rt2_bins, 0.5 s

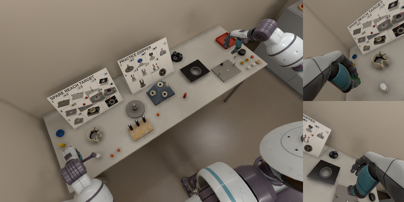R 751 -382 328, 0 0 -100, 100 0 0, 45, tips 21 25 153, 34 91 155, 9 91 154. L 486 762 182, -1 10 -99, -89 -46 -4, 7, tips 22 -42 153, 34 -66 154, 9 -73 154. Base. Camera 208 386 1142, 42 -14 -90, -38 -93 -3

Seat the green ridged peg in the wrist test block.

0 128 128 128 128 128 128 159 128 128 128 128 128 128 128 128 128 166 34 159 152 134 114 255 128 127 127 128 128 127 128 129 128 128 128 128
